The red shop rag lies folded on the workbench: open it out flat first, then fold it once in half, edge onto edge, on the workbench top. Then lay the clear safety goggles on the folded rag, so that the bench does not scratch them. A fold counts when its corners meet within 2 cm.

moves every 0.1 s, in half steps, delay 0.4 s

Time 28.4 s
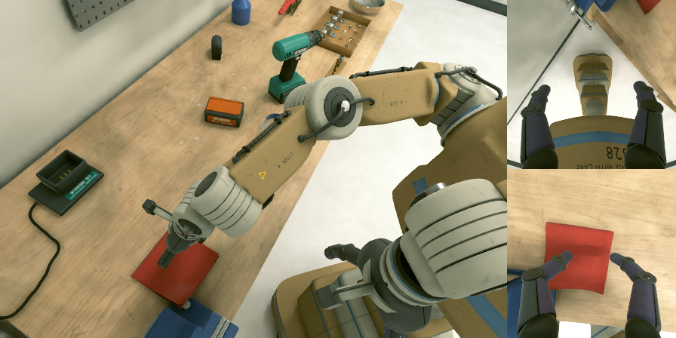C556 R473664308470595513540500592057t500463646i500536647e536582332 L545609268500600500473500596126t500575646i500426647e595538235

R503516490501486506500i500503501e497516505
R503510494501492504500
R503504495500496502500t500500499
hold
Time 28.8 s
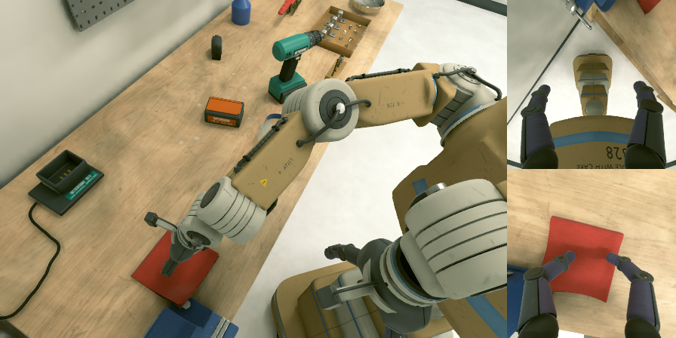C556 R473669305464593511530500595049t500466646i500531646e535584332 L545609268500600500473500596126t500575646i500426647e595538235

R502496500
hold
hold
hold
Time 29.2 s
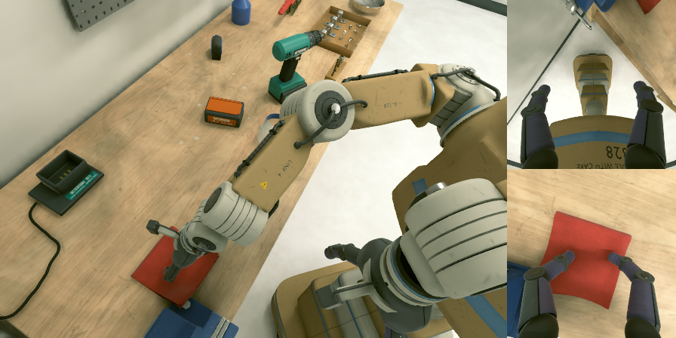C556 R473671304462592509525500597052t500466646i500534647e535586333 L545609268500600500473500596126t500575646i500426647e595538236

R504500501
R504502501
R504506501
R504506501
R504506499
R504506499
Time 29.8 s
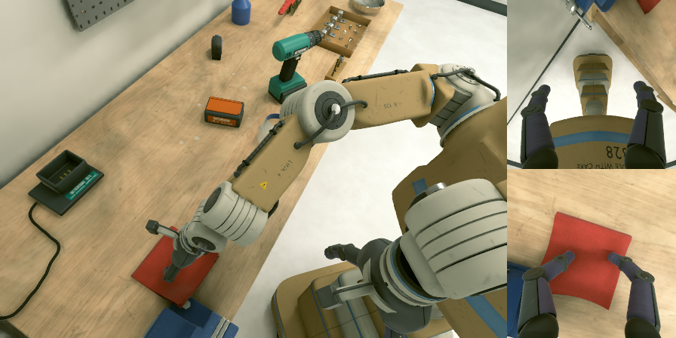C556 R472671304462592509525500597052t500466646i500534647e535586333 L545609268500600500473500596126t500575646i500426647e595538236

R504506499
R504506501
R504506501
R504496499
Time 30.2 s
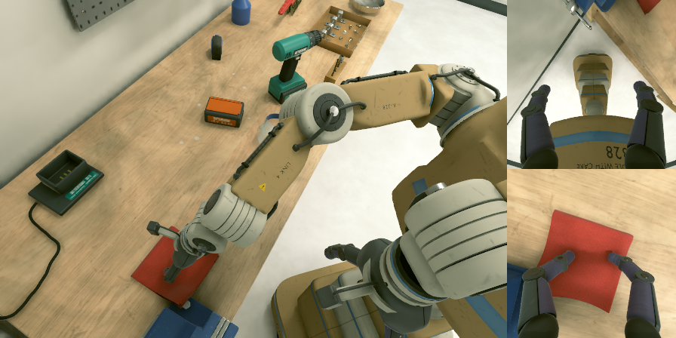C556 R472673304462592509525500597052t500466646i500534647e534588333 L545609268500600500473500596126t500575646i500426647e595538236

hold
hold
hold
R504496501
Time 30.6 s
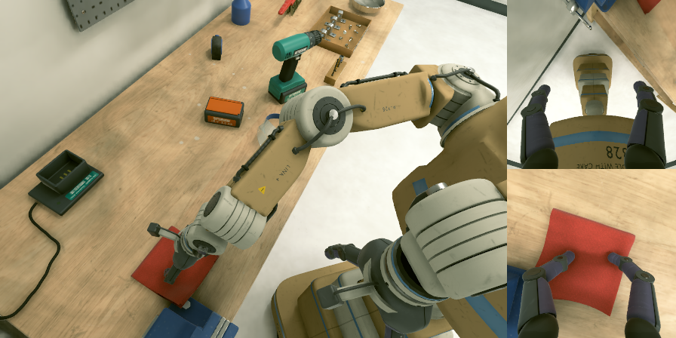C556 R472674304462592510525500597052t500465646i500534646e534589333 L545609268500600500473500596126t500575646i500426647e595538236

hold
R504498501
hold
R504500501
hold
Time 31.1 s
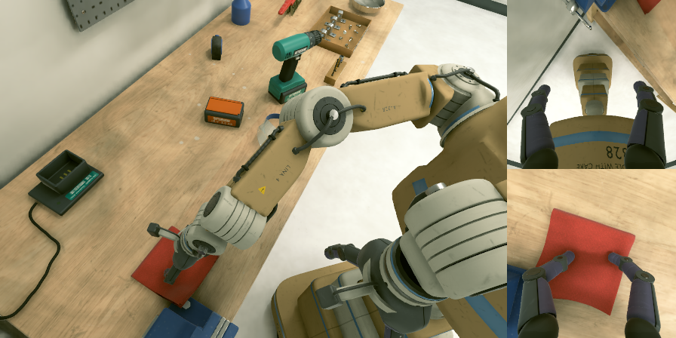C556 R472674304462592510525500597052t500465646i500534647e535588333 L545609268500600500473500596126t500575646i500426647e595538236

R504500501
R509500505
R514500510
R521500517i500501500
R525500523t500500501
R530500524i500502500
R532500524i500503500
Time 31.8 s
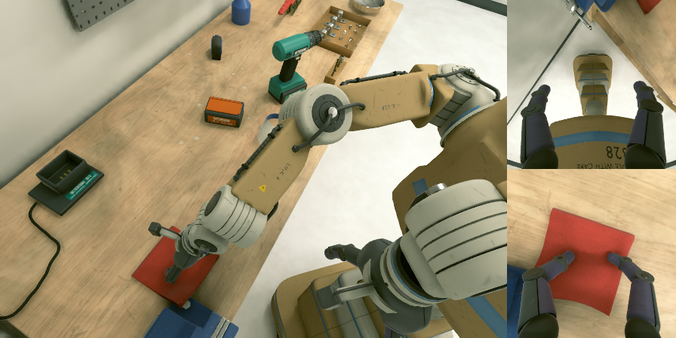C556 R473674304462592510525500597051t500465646i500533646e534588334 L545609268500600500473500596126t500575646i500426647e595538236

R535500519t500501500
R536500515i500503501
R538500509i500503501
R539500505t500501500i500503501
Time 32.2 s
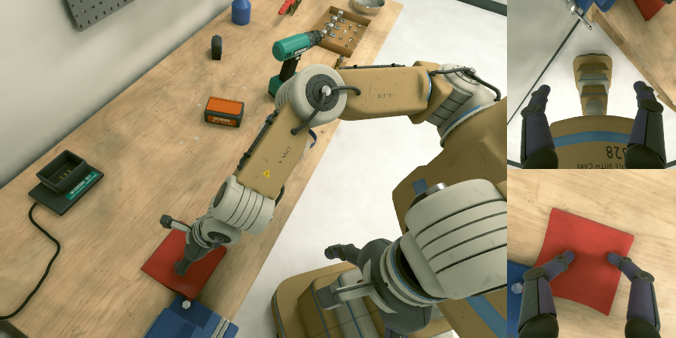C556 R478674309461592509524500597051t500465646i500532646e532585341 L545609268500600500473500596126t500575646i500426647e595538236

R543500504
R543500504
R539500503
R535500503
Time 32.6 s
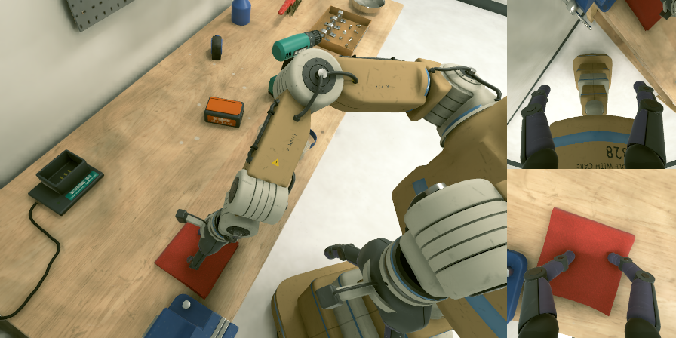C556 R485674311461592509525501597051t500466646i500534646e531583346 L545609268500600500473500596126t500575646i500426647e595538236

R527500502
R518500502t500500499
hold
R506500499
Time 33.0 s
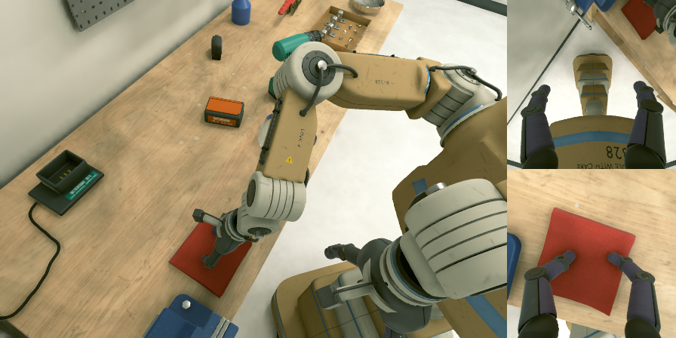C556 R492674312461592509525500597051t500466646i500534646e531582349 L545609268500600500473500596126t500575646i500426647e595538236

Rt500499500
Ri500502501
R502494500500500500500
R504486499
R504478499t500504500i500496500
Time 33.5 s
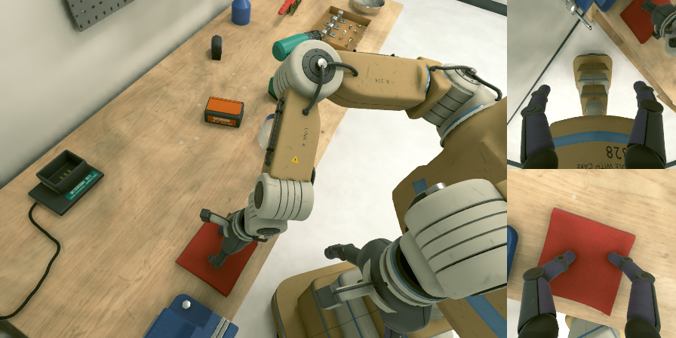C556 R495674312462592510525500597051t500466645i500534646e531581349 L545609268500600500473500596126t500575646i500426647e595538236

R508468501497506496500
R512462502497512494500t500504500i500494499
R518468502495520491500t500501500e506476497
R526480500492528489500i500499500e507476493
R529486502492532487500t500502500i500497500e505484493
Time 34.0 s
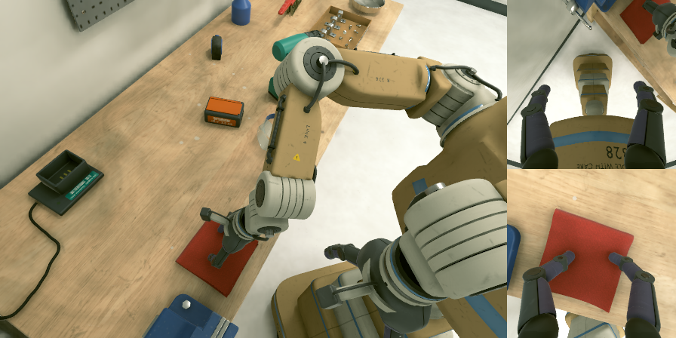C556 R495672312462592510524500597052t500466646i500535647e532580350 L545609268500600500473500596126t500575646i500426647e595538236

R531488504492534485500t500500501i500499500e506482497
R529490504492534485500t500502500i500497499
R531490504492534485500t500501500i500499500
R531490506490536485500e500496512
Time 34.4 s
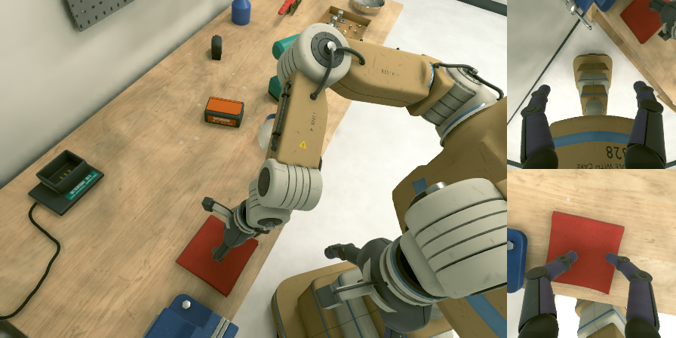C556 R499666313469594510538502593043t500470646i500529646e533575350 L545609268500600500473500596126t500575646i500426647e595538236

R531490506490536485500e502490512
R531490504492534485500i500501500e500496514
R531492504492532485500e498502516
R531492504492534485500e497506523
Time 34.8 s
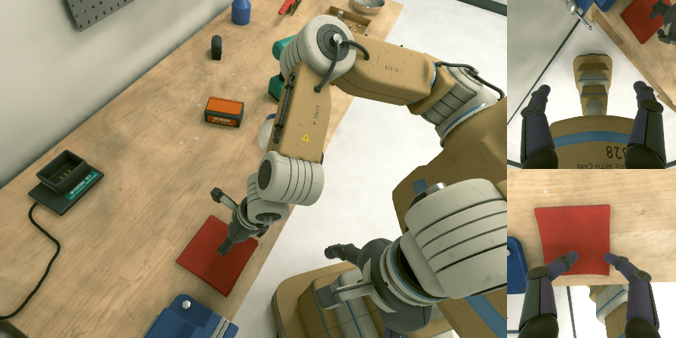C556 R505665313481598510560503580039t500471646i500527646e533573351 L545609268500600500473500596126t500575646i500426647e595538236

R527494504492532487500
R525506503492526489500
R519520503495518493500
R510532501
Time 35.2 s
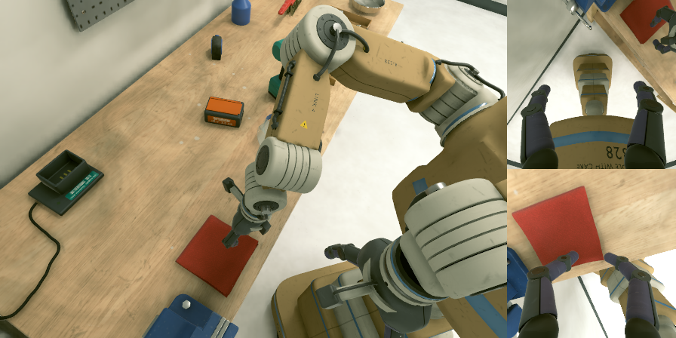C556 R512663314494600507578500562040t500471646i500528646e533571355 L545609268500600500473500596126t500575646i500426647e595538236

R506536499500504498500
R504528497
R504518499
R502506500
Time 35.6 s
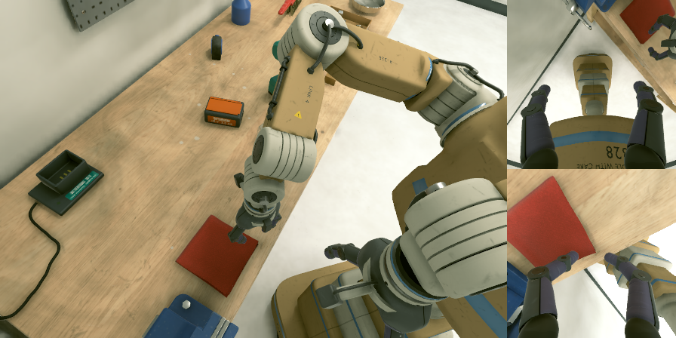C556 R516665315503600502589497546040t500471646i500528646e532574360 L545609268500600500473500596126t500575646i500426647e595538236

hold
hold
R504498499
hold
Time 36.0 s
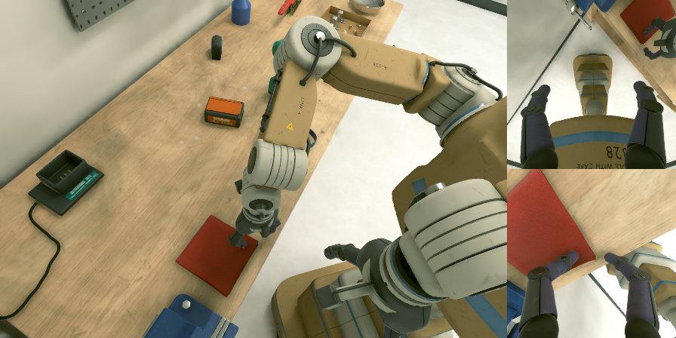C556 R517672315504600501590496544040t500471646i500528646e531578360 L545609268500600500473500596126t500575646i500426647e595538236

hold
R502500498
R502504498500500502500
R502506498
R502506498
R502506500
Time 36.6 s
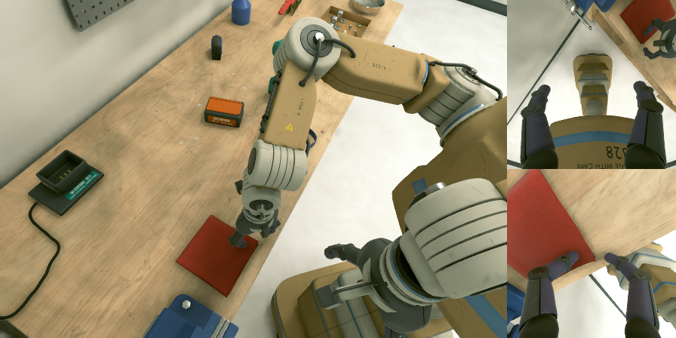C556 R517672315504600501590496544040t500471646i500528646e531579360 L545609268500600500473500596126t500575646i500426647e595538236

R504496499
hold
Rt500499501
hold
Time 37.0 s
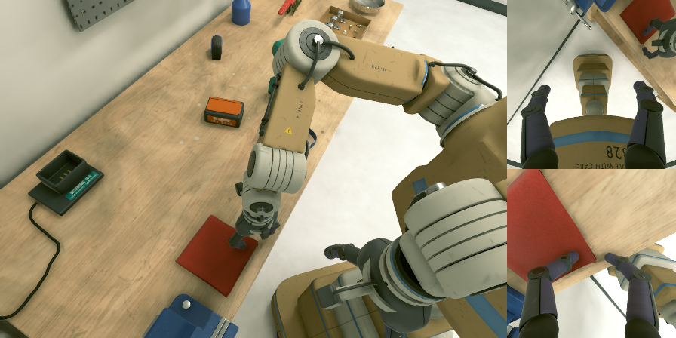C556 R516674315503600501590497544039t500472646i500528646e531580359 L545609268500600500473500596126t500575646i500426647e595538236

hold
hold
R500498498t500501500
R497498496t500504499i500495499
R497498496t500504500i500496500
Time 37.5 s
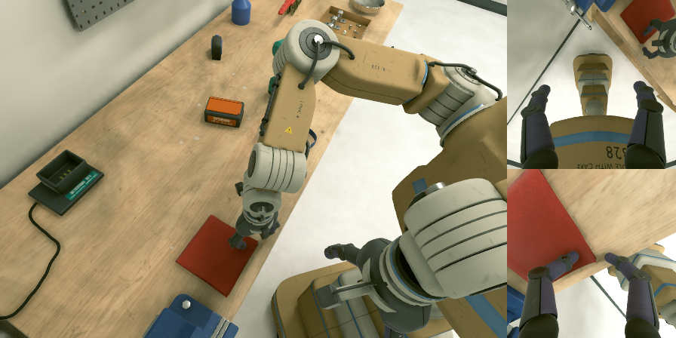C556 R517674315503600501590497544040t500472646i500528646e531579359 L545609268500600500473500596126t500575646i500426647e595538236

R497498496t500505500i500496500
R497498496i500497501
R497498496t500505500i500496500
R497498496i500496500
R499498496t500504500i500495500
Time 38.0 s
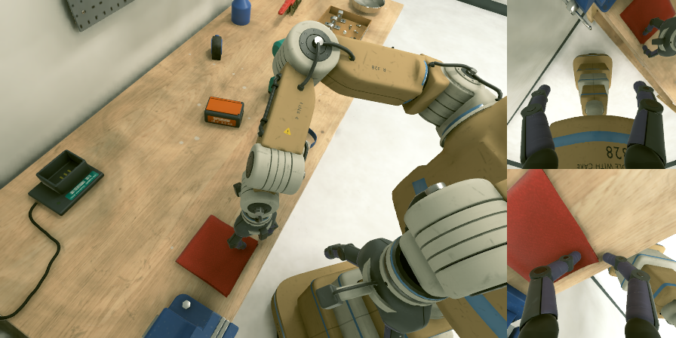C556 R516674315503600501590497544032t500476646i500525646e531580359 L545609268500600500473500596126t500575646i500426647e595538236

R499498496t500503500i500496500
R497496496t500504500i500496500
R497496496t500504500i500495500
R497498496t500504500
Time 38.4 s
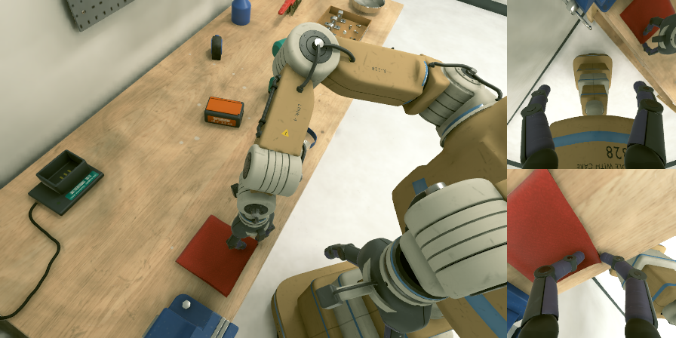C556 R514674314503600501590497544023t500481646i500521646e531580358 L545609268500600500473500596126t500575646i500426647e595538236

R497498496t500504500i500495500
R497498496t500504500i500495500
R497498496t500504500i500495500
R499498496t500504500i500495500
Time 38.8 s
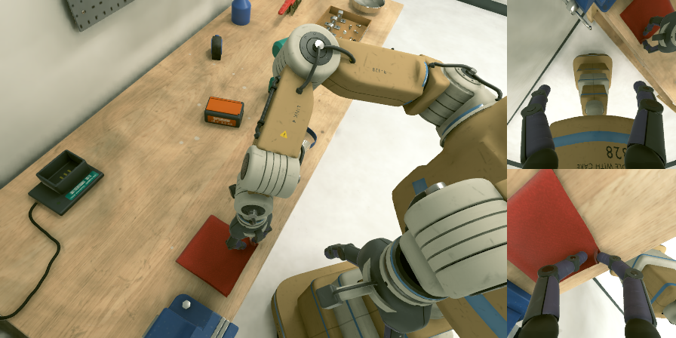C556 R513674313503600501590497544013t500486646i500515646e531580357 L545609268500600500473500596126t500575646i500426647e595538236

Rt500504500i500495500
Rt500504500i500495500
R502496500t500505500i500494500
Rt500501500i500493499
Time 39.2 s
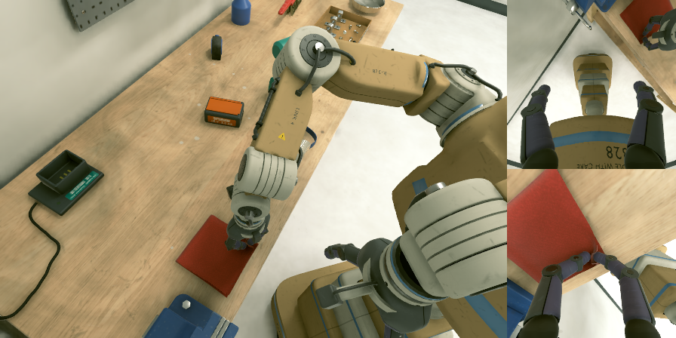C556 R512674313503600501590497544003t500491646i500510647e531580356 L545609268500600500473500596126t500575646i500426647e595538236

Rt500504498i500494497
Rt500508497i500488495
Rt500512495i500484492
R500494498t500512495i500482492
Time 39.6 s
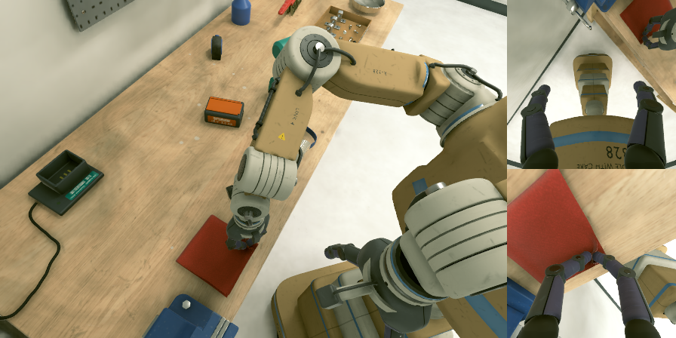C556 R512673313503600501590497544000t500492647i500509649e531580356 L545609268500600500473500596126t500575646i500426647e595538236

R496488499
R488480500500498502500
R480474501499496504500
R470474500499494504500
R462478503498490502500
R452484505500484502500
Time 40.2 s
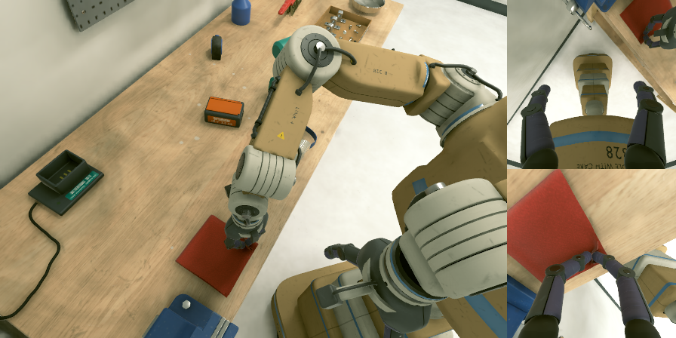C556 R511672313503600501590497544000t500493647i500508648e531580355 L545609268500600500473500596126t500575646i500426647e595538236

R447488509500480502500
R447490513500476502500
R448492519501472504500
R447492525499466506500
